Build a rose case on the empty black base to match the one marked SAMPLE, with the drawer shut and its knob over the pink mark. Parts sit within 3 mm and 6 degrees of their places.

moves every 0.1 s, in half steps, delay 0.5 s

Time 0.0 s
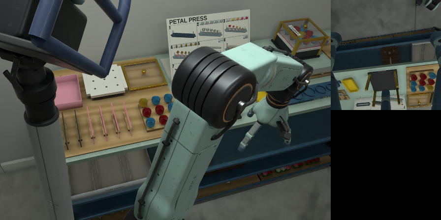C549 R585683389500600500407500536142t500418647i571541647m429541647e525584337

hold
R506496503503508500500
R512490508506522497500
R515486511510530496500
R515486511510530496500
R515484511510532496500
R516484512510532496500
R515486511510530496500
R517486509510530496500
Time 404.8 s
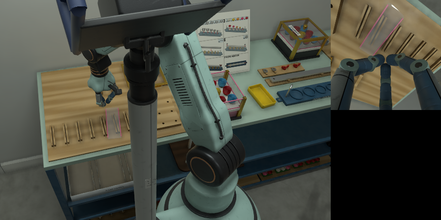C549 R459719447503600501405503470013t500485646i512507646m487507646e508599404

R499550501t500478500i520511500m480511500
R501544501501500499500t500468500i529516500m472517500
R501538501t500470500i530517500m470517500
R500528500i521512499
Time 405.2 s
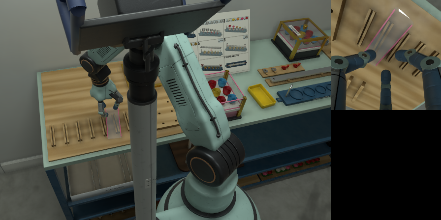C549 R462732448512599504405512470045t500469647i526515647m474515646e501606409

R500518500t500488499m489506499
R501508499
hold
R500500500
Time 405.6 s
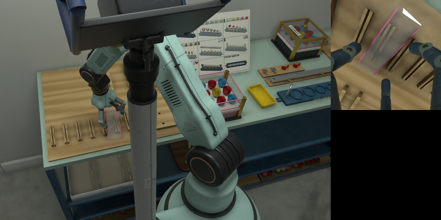C549 R462742448513599505406514470108t500438647i553530648m447531648e497612412

hold
R500502500
R500506500
R499510499
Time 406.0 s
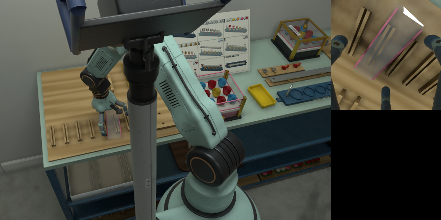C549 R462744448513599505406514470131t500426647i564537647m436537647e496613413

R499510499
R500510500
R500512500
R500512500
R500510500
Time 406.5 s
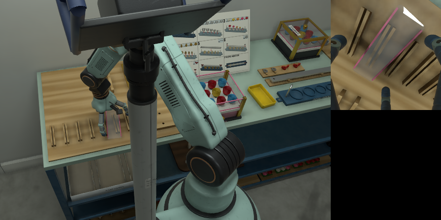C549 R462745448513599505406514470132t500426646i564537647m436537647e495614413

R500510500
R497510500
R497510500
R499508499
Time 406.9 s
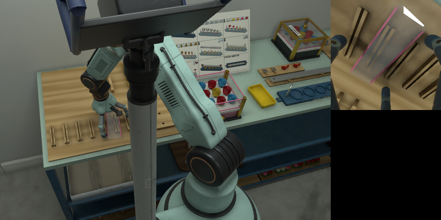C549 R462747448513599505406514470132t500426646i564537647m436537647e495615414

R503504500
R506500500
R506498500
R507500502
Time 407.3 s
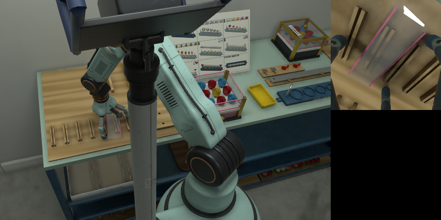C549 R461749448513599505406514470132t500426646i564537647m436537647e494617415

R508500503
R508500503
R508500503
R510500502
